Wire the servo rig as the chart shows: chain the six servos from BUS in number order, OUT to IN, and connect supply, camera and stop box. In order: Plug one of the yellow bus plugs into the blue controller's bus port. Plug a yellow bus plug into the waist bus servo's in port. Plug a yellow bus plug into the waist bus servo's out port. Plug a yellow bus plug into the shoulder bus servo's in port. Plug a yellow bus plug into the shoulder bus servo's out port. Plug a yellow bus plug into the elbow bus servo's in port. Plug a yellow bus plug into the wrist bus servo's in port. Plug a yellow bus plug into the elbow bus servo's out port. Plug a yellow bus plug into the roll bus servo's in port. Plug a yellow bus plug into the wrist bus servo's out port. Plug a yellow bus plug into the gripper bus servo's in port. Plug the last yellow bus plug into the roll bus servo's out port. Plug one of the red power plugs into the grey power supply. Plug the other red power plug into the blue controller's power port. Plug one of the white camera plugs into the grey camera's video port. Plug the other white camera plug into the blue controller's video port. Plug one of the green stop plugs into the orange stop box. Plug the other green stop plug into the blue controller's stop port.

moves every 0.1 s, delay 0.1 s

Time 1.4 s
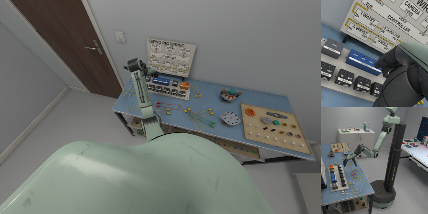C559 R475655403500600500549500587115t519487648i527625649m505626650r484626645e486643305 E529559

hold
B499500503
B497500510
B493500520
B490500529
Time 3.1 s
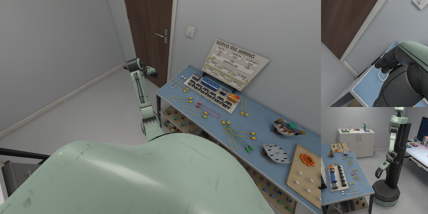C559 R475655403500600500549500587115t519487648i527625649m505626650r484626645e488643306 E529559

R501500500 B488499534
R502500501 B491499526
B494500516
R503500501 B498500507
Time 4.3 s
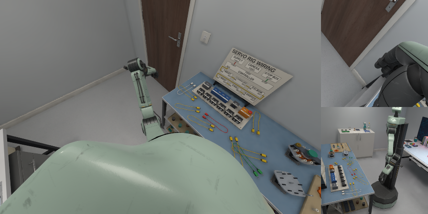C559 R475655403500600500549500587115t519487648i527625649m505626650r484626645e484643302 E529559

B540500500
B531500500
B518500500
hold
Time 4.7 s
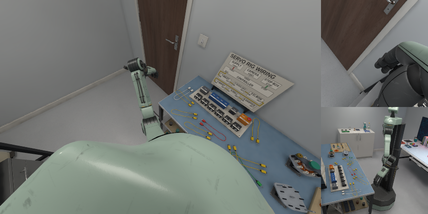C559 R475655403500600499549501587115t519487648i527625649m505626650r484626645e485643303 E529559

hold
hold
hold
hold
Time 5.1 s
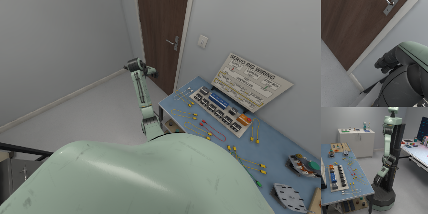C559 R475654404500600500549500587115t519487648i527625649m505626650r484626645e486643306 E529559

hold
hold
hold
hold
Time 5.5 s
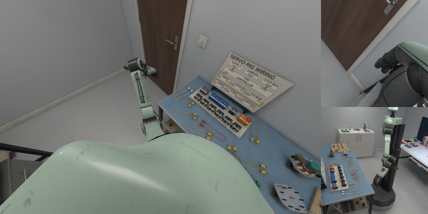C559 R475654403500600500549500587115t519487648i527625649m505626650r484626645e486643305 E529559

hold
E495499
E474494
E442486
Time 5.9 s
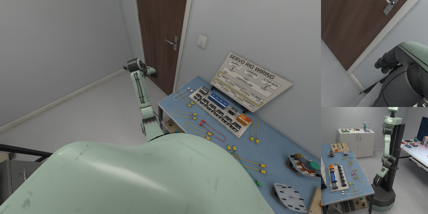C559 R473655403500600500548500588115t519487648i527625649m505626650r484626645e485643305 E529558

E410479
E391474
E391474
E411479
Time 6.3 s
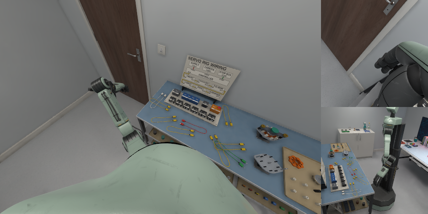C553 R412656380500600500512500599115t519487648i527625649m505626650r484626645e459644293 E507553

E445487
hold
hold
hold
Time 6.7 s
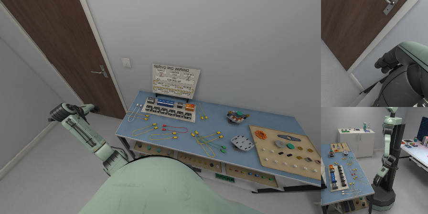C550 R378657353500600500487500599115t519487648i527625649m505626650r484626645e445646281 E493550

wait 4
Ri499500500m500492500r500498500
Ri496500500m500469494r500477500
Ri494500499m501440472r501439484
Ri494500499m502439447r502427449
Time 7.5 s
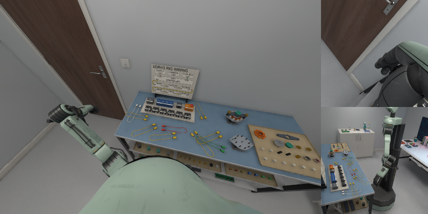C550 R377657353500600500487500599113t519487648i526625649m505614649r484620646e445646281 E492550

Rm502462453r502451438
Rr502484453
Rm501497492r501498485
Rm501499493r501500495
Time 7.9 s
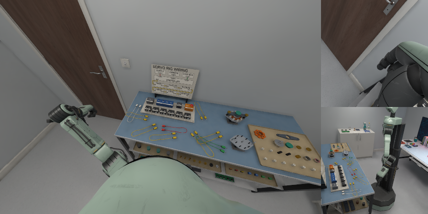C550 R377657353500600500487500599083t520487647i520625648m507553596r486548585e445646281 E492550

hold
Rr500501497
hold
hold
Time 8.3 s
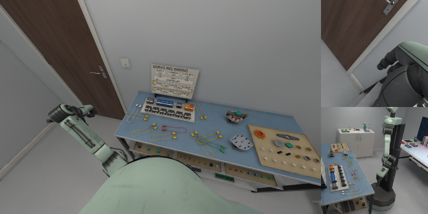C550 R377657353500600500487500599082t519487647i520625648m508552589r487548580e445646281 E492550

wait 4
R516499503500503502500t500502501i499492502
R533499506500506505500t500505501i499488502
R549498509500511508500t500508501i500486501
R560498510501515511500t500510501i500488500
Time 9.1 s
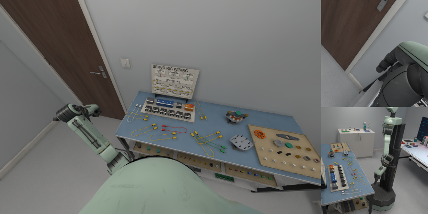C550 R384657354497600500491500600077t520488648i519618650m508552589r487548580e450649280 E492550

R567498511501519514500t500510501i500490500
R570498511500522516500t500507500i500490500
R570499511500523517500t500505499i500490500
R571499511501525518500t500503498i500489500
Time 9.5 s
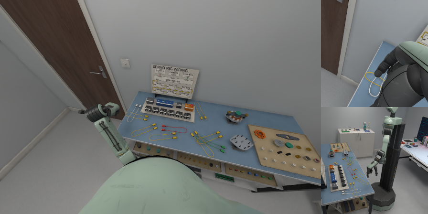C550 R415656359473596506523500597056t520502650i519601650m508552589r487548580e467658277 E492550

R571499511501527518500t500506499i500489500
R570500510500527519500t500508500i500489500
R569500510501526519500t500510500i501489500
R569500510501526518500t500511500i501489500
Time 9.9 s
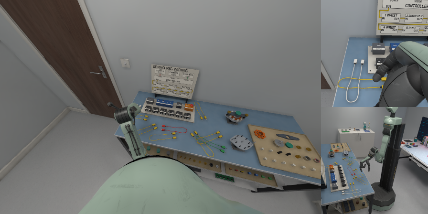C550 R445655365451584522558512581042t520509649i520588650m508552589r487548580e483664270 E492550

R569500510501525517500t500511500i501493500
R568500511501524516500t499511500i500495500
R565500510500521514500t500511500i500496500
R561499510500517512500t500511500i500497500
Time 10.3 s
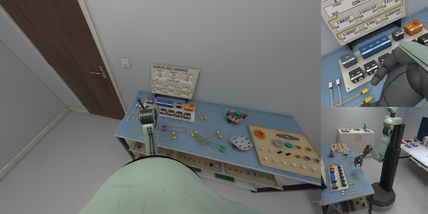C550 R475654370442569543577530556024t519522649i521579650m508552589r487548580e494667263 E492550

R551499509501513508500t500511500
R538499507501509505500t500503499i501495499
R519500503t501514496i502484495m500500497r500500497
R505500501t500502500i500501500m500501500r499500500
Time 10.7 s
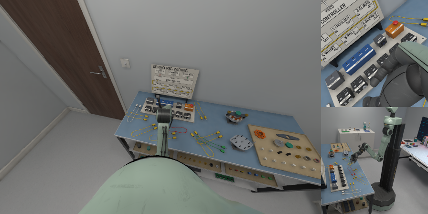C550 R495653374442562553581540543011t520533648i521574650m508552589r487548580e498667263 E492550

Rt500501500i500501500r500500501
Rt501507499i501496499m500500499r500500499
Rt500499501i499504501m500500501r500500501
R500505500t500504500i500499500m500499500r500500499e500505501
